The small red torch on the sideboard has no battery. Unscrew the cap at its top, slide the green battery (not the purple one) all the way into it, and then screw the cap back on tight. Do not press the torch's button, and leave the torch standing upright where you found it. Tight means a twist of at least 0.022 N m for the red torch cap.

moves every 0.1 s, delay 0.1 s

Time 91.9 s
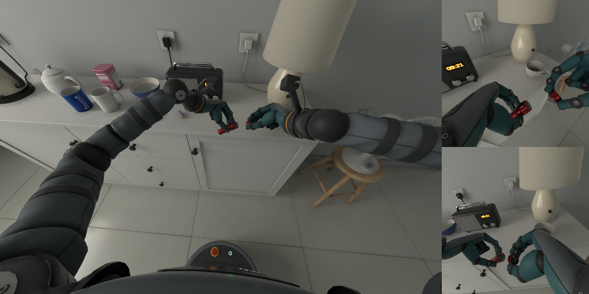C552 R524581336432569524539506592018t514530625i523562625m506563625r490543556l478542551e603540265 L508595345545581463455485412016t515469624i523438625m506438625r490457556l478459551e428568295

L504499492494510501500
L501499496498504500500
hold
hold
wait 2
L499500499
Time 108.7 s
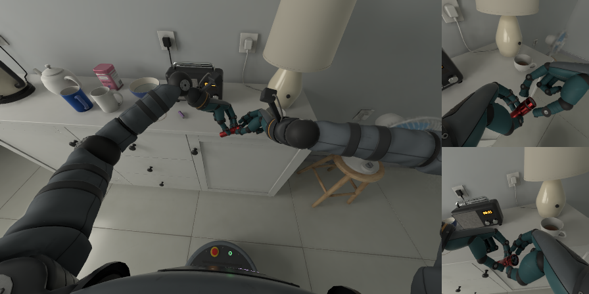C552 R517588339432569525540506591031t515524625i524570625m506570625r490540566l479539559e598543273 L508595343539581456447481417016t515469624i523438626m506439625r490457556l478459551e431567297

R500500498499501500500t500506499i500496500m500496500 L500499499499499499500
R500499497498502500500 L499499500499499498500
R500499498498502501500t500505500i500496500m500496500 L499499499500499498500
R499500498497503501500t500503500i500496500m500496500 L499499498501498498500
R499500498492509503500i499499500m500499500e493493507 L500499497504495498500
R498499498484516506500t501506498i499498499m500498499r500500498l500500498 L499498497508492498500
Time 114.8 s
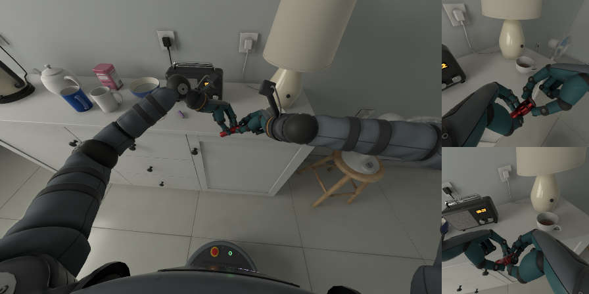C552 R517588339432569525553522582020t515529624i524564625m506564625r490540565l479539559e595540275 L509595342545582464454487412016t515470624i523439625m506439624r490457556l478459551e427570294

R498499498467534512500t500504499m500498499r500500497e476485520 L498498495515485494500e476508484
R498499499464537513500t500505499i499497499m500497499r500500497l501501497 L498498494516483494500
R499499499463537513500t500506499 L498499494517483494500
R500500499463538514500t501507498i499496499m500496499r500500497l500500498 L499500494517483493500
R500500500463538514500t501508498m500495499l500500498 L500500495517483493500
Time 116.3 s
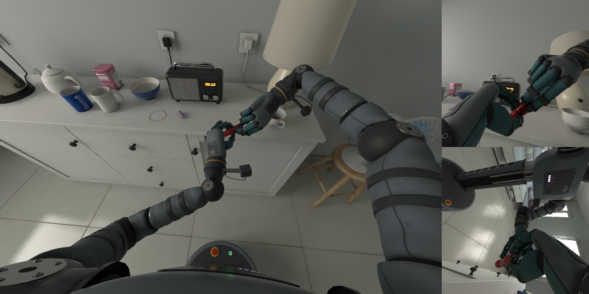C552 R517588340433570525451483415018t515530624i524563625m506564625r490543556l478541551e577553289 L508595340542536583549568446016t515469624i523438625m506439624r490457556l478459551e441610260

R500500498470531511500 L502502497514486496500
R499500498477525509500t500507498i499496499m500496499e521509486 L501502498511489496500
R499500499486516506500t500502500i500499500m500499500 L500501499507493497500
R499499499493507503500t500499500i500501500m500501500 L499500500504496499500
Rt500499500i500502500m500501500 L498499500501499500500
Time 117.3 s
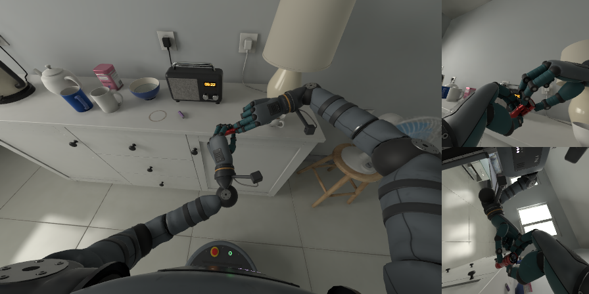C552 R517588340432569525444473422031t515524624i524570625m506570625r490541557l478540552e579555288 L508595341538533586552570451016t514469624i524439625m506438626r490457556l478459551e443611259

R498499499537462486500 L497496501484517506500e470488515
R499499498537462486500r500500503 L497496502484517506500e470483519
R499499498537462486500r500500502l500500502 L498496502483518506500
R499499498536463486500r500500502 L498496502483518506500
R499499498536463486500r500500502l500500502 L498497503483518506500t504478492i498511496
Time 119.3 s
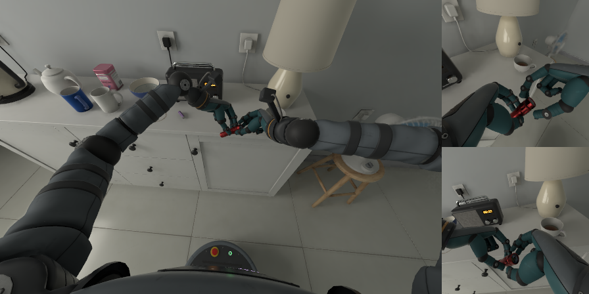C552 R517588339433570525540506592032t515523624i524570625m506570625r490540566l478539559e597541273 L509595343540580456448480417016t516470624i523438626m505439625r490457556l478459551e431567297

hold
hold
R500500499499501502500t500502500i500497500m500497500 L499499498500499499500
R501499499499501503500t500504500i500495500m500495500 L499498498500499498500
R501499499498502502500t500504500i500495500m500495500 L499498499500499498500
R500500499498502501500t500504500i500495500m500496500 L499499499
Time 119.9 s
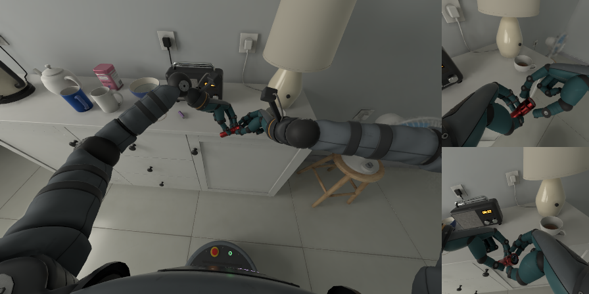C552 R517588339431568525541508591025t515526624i524566625m506566625r490540566l478539559e597541272 L509595343542580456448482417016t516470624i523438626m505439625r490457556l478459551e430568296

R499499499498502501500t500504500 L499499498501499499500
R499499498497503501500t500501500i500499500 L499499498502498499500
R499499498492508503500t501505499i499497499m500497499r500500499l501500499 L500499498504496499500
R498499498486515505500t501509497i499495498m500496498r500500497l501500497 L499498497507493498500
R498499498476524509500m500496498 L498498495511489496500
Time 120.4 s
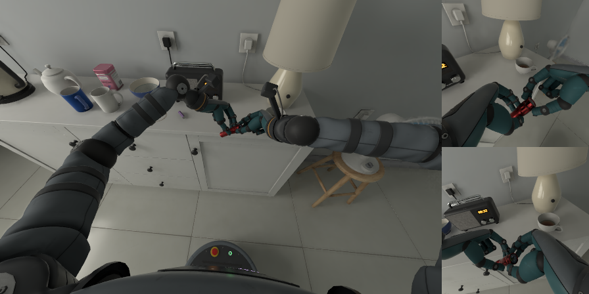C552 R517588339431568525550520585020t515529624i524563625m506563625r490540565l479539559e595540275 L509594343545581462452487413016t516470624i523438625m505439625r490457556l478459551e426569294

R498499498467532512500t501510497i499494498m500494498r500500497l501500497 L498498494515485495500
R498499498463536513500r500500497 L498499494517483495500
R499499499462537513500i499494499l500500498 L499499494517483494500
R499499500462537514500r500500497l500500498 L499500494517483494500t502478492m500508497
R500500500462537514500t502510498l500500498 L499500495517483494500
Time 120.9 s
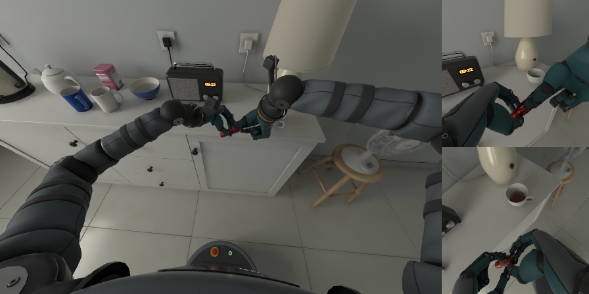C552 R517588339431568525572568512018t515529624i524563625m506562625r491540561l479539555e583536284 L508594342558581502479517404016t516469624i523438626m505439625r490457556l478459551e417578285

R500501500462537514500r499501497l500501498 L500501495517483494500
R501501500463537514500 L501502495517483494500
R501501500463537514500 L501502494518483494500
R501501500463537514500t501508499i499496499m500496499r500501499l500501499 L501503494518483495500e522536477
R501501500463537513500 L502503495517482495500e526533477
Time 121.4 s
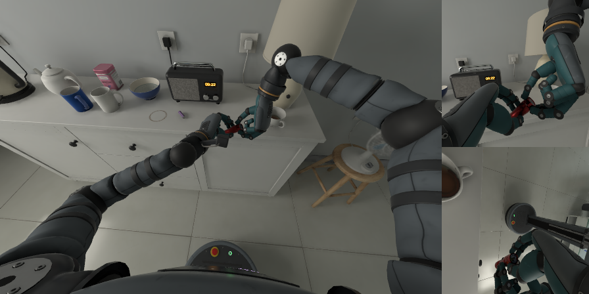C552 R517588339431568525529557423018t515529624i524563626m506562625r490541558l479540552e574542290 L508594341559566546513549414016t516469624i523437626m506439625r490457556l478459551e424596272

R501501500463537513500t501506499m500497499r500502499l500501499 L503503495517482494500e530531476
R501501499463537514500t501504499i500497499r500501500l500501500 L503504495517482494500e532527476
R501502498464537514500t501503499m500498499r500500501l500500502 L503504495517482494500e533522480
R501501499464538513500t501503499i500498499r500499503l501499503 L503504496517482494500e533516485
R501501498464537513500t501503499r500499503 L503504497517483495500
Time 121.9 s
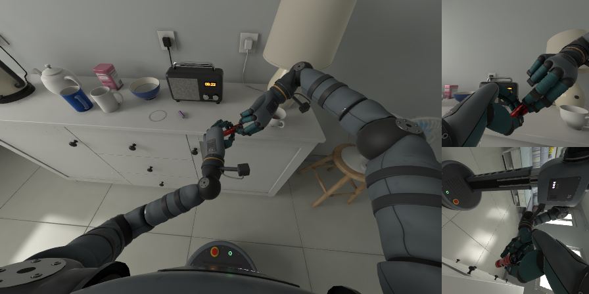C552 R517588339431568524458490410019t515528624i524563625m506562625r490542558l478541553e577553289 L508595340543540581545569442016t515469624i523438626m506439625r490457556l478459551e440609261

R501501498469531512500t501506498i499497499l501499502 L502502498514485496500
R500501498476524509500t501505499l500500501 L501502498511488496500
R499500499485515505500t500502500i500499500m500499500r500500499l500500499e512505490 L499501499507493497500
R499500499493507502500t500499500i500501500m500501500 L499500500504497499500
R499500499499502501500t500498500i500501500 L498499500501499500500t501479493m500509496
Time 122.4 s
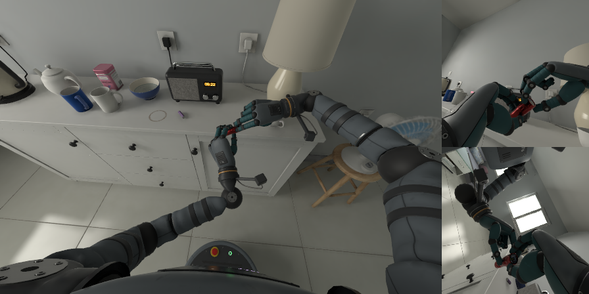C552 R517588340431568524430447451020t515528624i524563625m507563626r490541560l478540554e586558282 L508595340527519595559574469016t515469624i523438626m506439625r490457556l478459551e450611260

R499500498503498499500t500498500i500502500m500502500 L498499499498501500500
R499499498512489496500t500497500i500503500m500503500 L498498499494505502500
R499499499522479492500t500494500i500506500m500507500r500500501l500500501 L498497500490509504500
R498499499530470489500i500506500m500507500r500500503l500500502 L497496500487513505500
R499499499535465487500t500497500r500500504 L497496501485516505500
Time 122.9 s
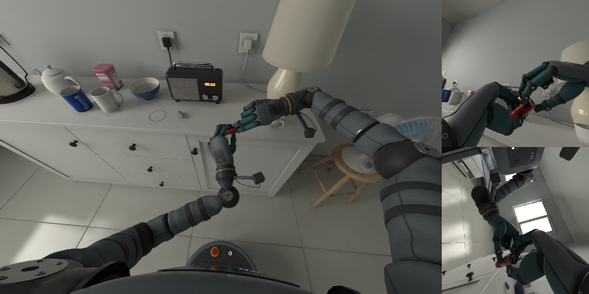C552 R517588340431568525440466427031t515523624i524569625m507569625r490541560l478540554e579555288 L508595340534530589553572455016t514469624i523438625m506438625r490457556l478459551e443611259

R499499499537463486500l500500502 L497496501483518506500e471488513
R499499498537463486500r500500502 L497496502483518506500e470482520
R498499498537463486500r500500502l500500502 L498496502483517506500e471478524
R499499498538463486500r500500502 L498497503483517506500e473473527
R499499498538463486500l500500502 L498497503483517506500
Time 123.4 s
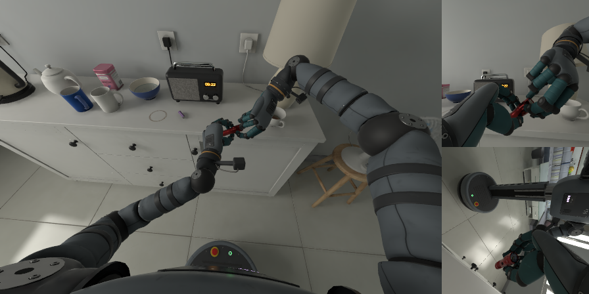C552 R517588340431568525505538408036t514521624i524572625m507572626r490541564l478540557e573544291 L508594341554559560525557422016t514469624i523438625m506438625r490457556l478459551e428601269

R499499498537463486500r500499501 L499497503483517506500
R499499498537463486500e511482492 L500497503482517506500
R500499498537463487500l501499501 L500498504482517506500
R500499497537464487500 L501498503482517506500
R500499497537464486500 L501498503482517506500
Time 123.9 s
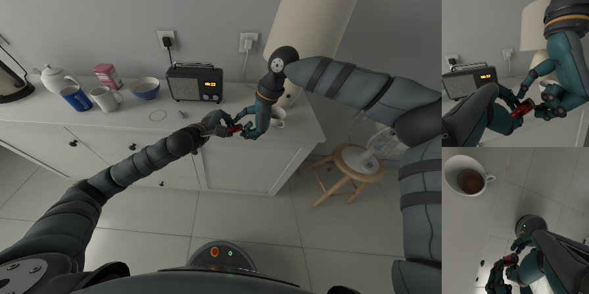C552 R517588339431568525565573479036t514521624i524572625m507572626r490540566l479539559e581535285 L508594342558579519491529405016t514469624i523438625m506438625r490457556l478459551e419582283

R500500497537463486500 L502498503482517506500t503478492
R500500498537463487500 L502499503483517506500
R501500498537463487500 L503500502483518506500
R501500499536464487500t501503500i499498500m500498500 L503500502483517506500
R501500500531470489500t501504499m500498499 L502501501486514505500
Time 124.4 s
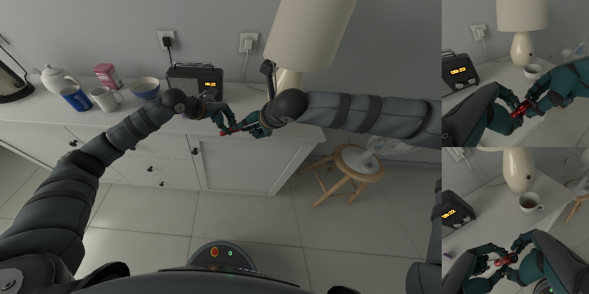C552 R516588338431568524561536571036t514521624i524572625m507572626r490540566l479539559e594538276 L508594343547584473458494409016t515469624i523438626m506438625r490457556l478459551e426570294

R501500500524477492500t500502500i500499500m500498500 L501501501489511503500
R501500500514487495500 L500501500494506502500
hold
hold
hold
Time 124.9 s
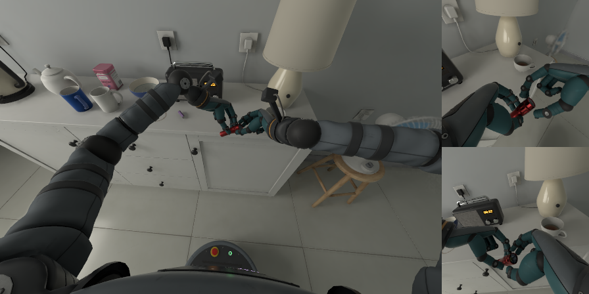C552 R517588339431569524539506592031t515524624i524570625m507570625r490540566l479539559e598542272 L509594343539581456447480417016t515469624i523438626m506438625r490457556l478459551e431567297

hold
hold
R500499499500502500500t500504500i500495500m500495500 L501499499499499498500
R499498499499503499500e495495505 L501499499499498497500
R499499499498503500500t500504500i500494500m500494500e496493504
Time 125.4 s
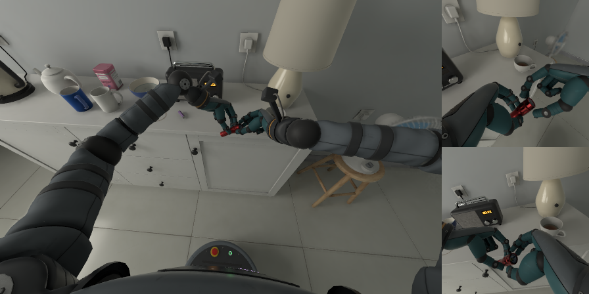C552 R517588339432569526541507591025t515526624i524566626m507566626r490540566l479539559e597542273 L509594343541580456448481417016t515469624i523438626m506438625r490457556l478459551e431568297

R499499499498502501500t500504500e497498503
R500499499498502501500t500502499m500498499e498500502 L500499498501499499500
R500500498497503501500t501506498i499497499m500497498r500501499l500500499 L500499498502498499500i498513495m500510495
R499500498493508502500t501510497i499495498m499495497r500500497l500500497 L499499498503496499500
R498499498487514505500l501500497 L499498497506493498500
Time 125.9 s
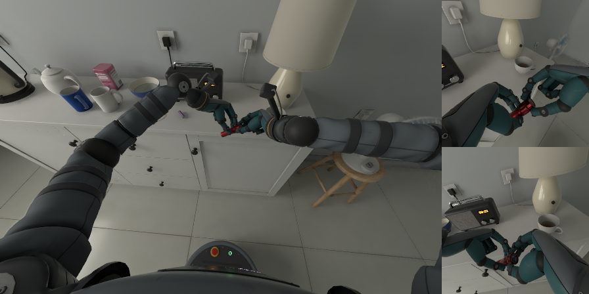C552 R517588339433569526548515586019t515529624i524563625m506563625r490540564l479539558e596540274 L509594343544580460451484414016t515469624i523439625m507439625r490457556l478459551e429569296

R498499498477523509500m500495499r500500497 L498498496511489496500
R498499498469531512500t501509498r500500497l501501498 L498498495514486495500
R498499499466535513500l500500498 L498499494515484494500
R499499499465536513500r500500497l500500498 L498500494516484494500
R499499499465535513500l500500498 L499500495516484494500
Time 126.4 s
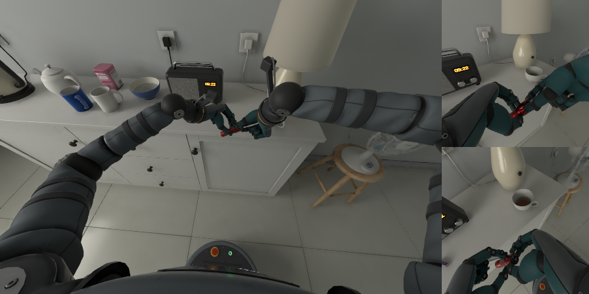C552 R517587339433569526574562526018t515530624i524563625m507563625r491540560l479539555e586535283 L509594342557582495475511404016t515470624i523439625m507439625r490457556l478459551e419575287

R500500500465535514500r500501497l500501498 L500500495516483494500t504478492i499512496
R501500500465536514500 L500501495516483494500
R501500500465536514500e481506512 L500501495516484494500
R500500500465535514500i499495499r499501499l500501499 L500501495516484494500
R500500500466535513500 L501502495516483494500
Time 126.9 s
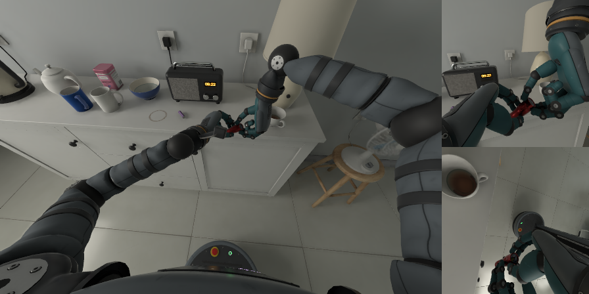C552 R517587339433569526542565437018t515530624i524563625m507563625r490541557l479541552e576538289 L508594341561570537508541409016t516469624i524438625m507439625r490457556l478459551e421591276

R501501500466536513500 L502503495516483494500e524533477
R501501499466536514500r500501499l500501499 L502503495516483494500e526530477
R500501499466536514500 L502504495516483494500e529527476
R501501499467535513500 L503504496515483495500e530523478
R501501499472529511500 L503503497513486496500
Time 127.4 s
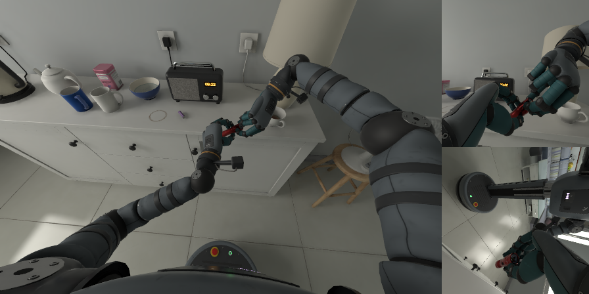C552 R517588340433570526474510404018t512530623i524563625m507563625r490542556l478542551e574548291 L509594341550547572540562432016t516469624i524438626m507438625r490457556l478459551e435607263

R500501499478523509500 L502503498511489497500
R499500499488513505500t506509498i499497499m499493497r500501500 L500501499506494498500
L499500499502498499500
R499499499500501500500
hold
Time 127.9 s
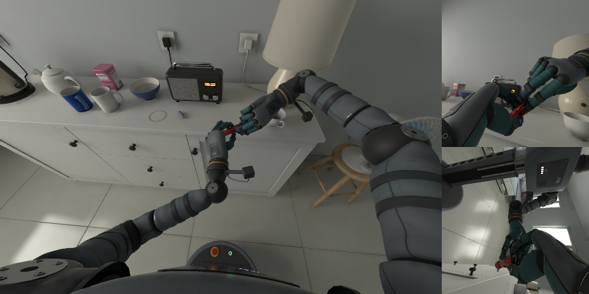C552 R517588340433569526454487412018t512530623i524563625m506563625r490543556l478542551e577552289 L509595341544538581548567443016t515468624i524438626m507438625r490457556l478459551e440610260

hold
Rt508509498i499495498m500495498 L500499499501499500500
hold
R499500497
hold
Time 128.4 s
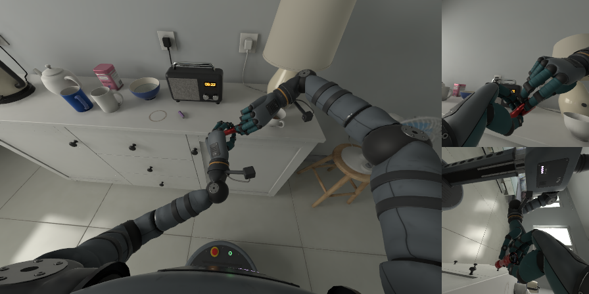C552 R517588340433569526453488412018t514530624i524564625m506561624r490543556l478542551e577552289 L509595341544538582548567444016t515469624i524438626m507438625r490457556l478459551e440610260

hold
Lt505479493m499511495
hold
Ri498493499m500498500
R500500498496504502500 L499500499502498499500
R500500498488512505500 L500500499505494498500
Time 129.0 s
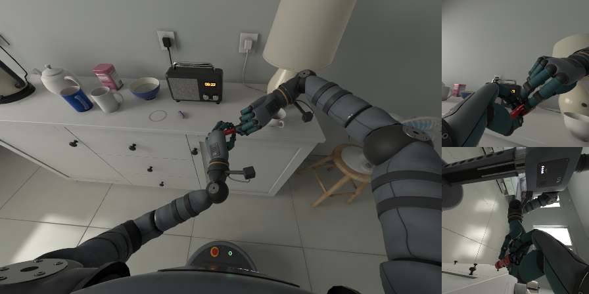C552 R517588340433569526453487413018t514530624i524564625m506561625r490543556l478542551e578552289 L509595341543537582548567444016t515469624i524439626m507438625r490457556l478459551e441610260

R500500498483517507500 L501501498508492497500
R500500498482519507500 L502501498509491496500
R499499498486515506500t504508498i499495498m500496498 L501501498507493497500
R499499499493507503500i499497498
Rt500506498i500499499 Li498514495m499508497
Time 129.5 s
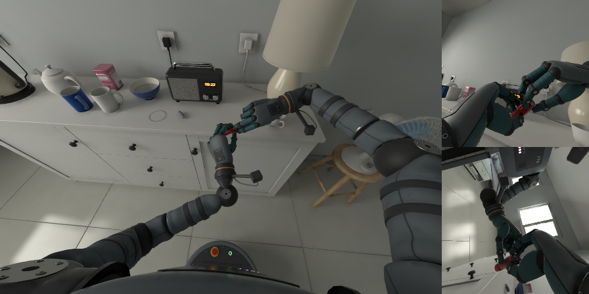C552 R517588339432569526435460436017t517530624i523560625m506564626r490543556l478542551e584557284 L509595341534524591558571460015t517469624i524438626m507440624r490457556l478459551e447611259

Rt500508498m500493497
hold
R499499498497504501500
R499499498492510503500
R499499499487515505500
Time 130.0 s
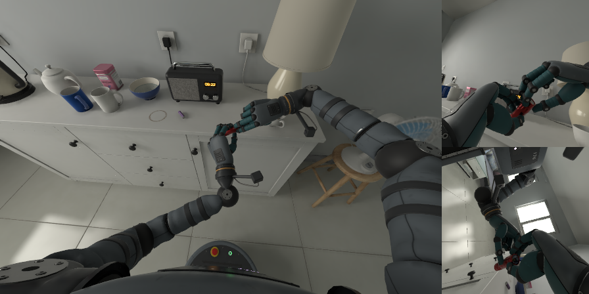C552 R517588339433569526432457441017t517530624i523561624m507564625r490543556l478542551e586557283 L509595341534525591558571459015t517469624i525438626m506440624r490457556l478459551e447611259

R499499499483519507500
R499499498481521508500
R499499498481521508500
R499499499481521508500t501507498m499494498 Lt501479493
R498499499482520507500t501509498
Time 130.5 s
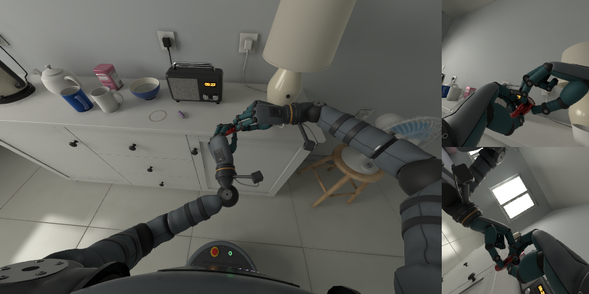C552 R517588339433570527426434486018t515530624i524561624m507564625r490543556l478542551e595560274 L509595341534525591558571459015t517469624i525438626m506440624r490457556l478459551e447611259

R498500499484519506500
R499499500486517506500t503509498
R499499499489512505500t504510498
hold
hold
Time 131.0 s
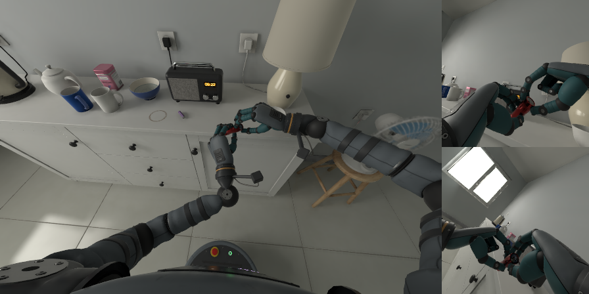C552 R516588339434570528435428525018t513530624i524562625m506563625r490543556l478542551e600561268 L509595341534525591558571459015t516469624i525438626m506440624r490457556l478459551e447611259

hold
hold
hold
R498499500
hold
hold
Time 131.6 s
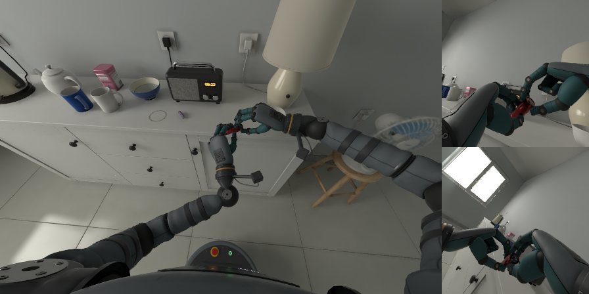C552 R516588339434570528435428525018t514530624i524562625m506563625r490543556l478542551e600561268 L509595341534525591558571459015t516469624i525438626m506440624r490457556l478459551e447611259

hold
Rt502505499i499498500m500497499
Rt500501500i500499500m500499500 Li496515494m500507497
Rt500499500i500501500m500501500
Rt500499500i500502500m500502500
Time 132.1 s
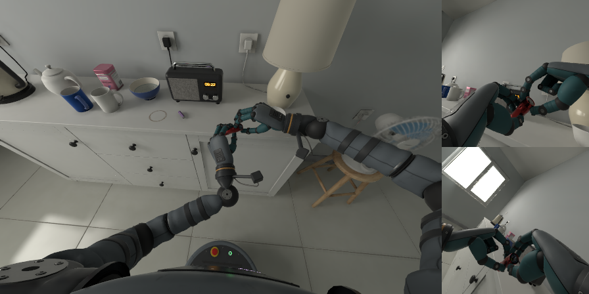C552 R516588339434570528435428525020t513528624i524563625m506563625r490543556l478542551e600561268 L509595341534525591558571459015t516469624i523438626m507440624r490457556l478459551e447611259

Rt501498500i500503500m500503500
Rt501498500i500503500m500503500
Rt501493500i500507500m500507500r500499502l501498502
Rt501494500r500498506l500499503
Rt501497500r500499505l501498505
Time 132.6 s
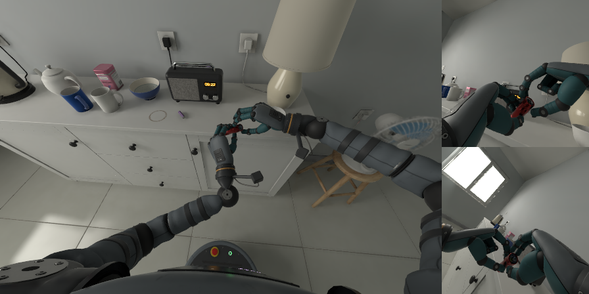C552 R516588339434570528435428525034t514522624i524570625m506571625r490542559l478541553e600561268 L509595341534525591558571459015t516469624i522438625m507440624r490457556l478459551e447611259

Ri500502500m500502500r500499503l500499504
Rr500500502
Rr500500502l500500502
R501497498r500500502
R504494497r500500502l500500502
R509489495r500500502 L497499502500500498500
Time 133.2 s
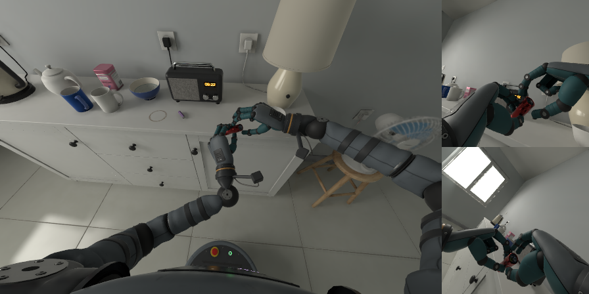C552 R517587339434570528435428525036t515521624i524572625m506573625r490541564l478540558e600560268 L509595341534525591558571459015t516469624i522438625m507440624r490457556l478459551e447611259

R513484493 L494499508499500496500t501479493i499514495m499506498
R516481491r500499501 L488500519498499492500
R516481491l501499501 L481500531497499487500
R514483493 L477499540497500483500
R510487495 L473499545495500480500e497490521
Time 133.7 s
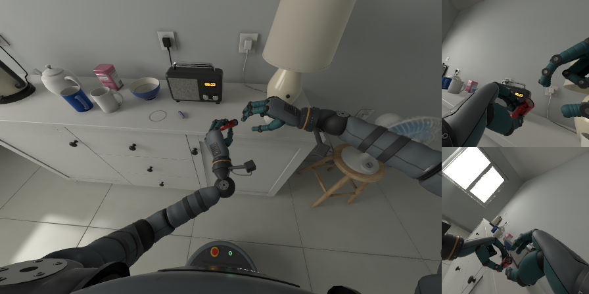C552 R525578336434570528435428525036t515521624i524572625m506573625r490540566l479539560e605554261 L503595352537522590568560458015t515469624i524439625m506439625r490457556l478459551e446610264

R506492496 L471498548493500480500
R502497497 L471497549492501482500
L471497549489502483500
L470497548487503485500e494480528
L472497545487503487500e494477529
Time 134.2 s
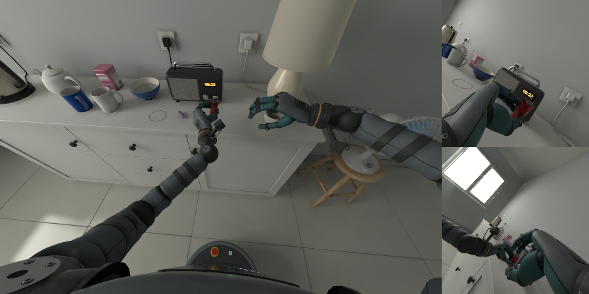C552 R528576334434570528435428525036t515521624i524572625m506573625r490540566l479539560e606553260 L489595379546522586583525450015t514469624i524439625m506439625r490457556l478459551e444602276

L476500539488502489500e497478526
L482505529490501492500
L488511517494501495500
L494512507
L498509501499500499500
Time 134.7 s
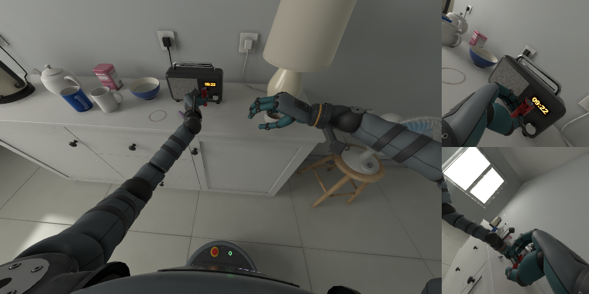C552 R528576334434570528435428525036t515521624i524572625m506573625r490540566l479539560e606553259 L479598395553528580583503444015t514469624i524439625m506439625r490457556l478459551e444595284

R499499499 L500506499t504479493m500507497
hold
hold
hold
L499499498
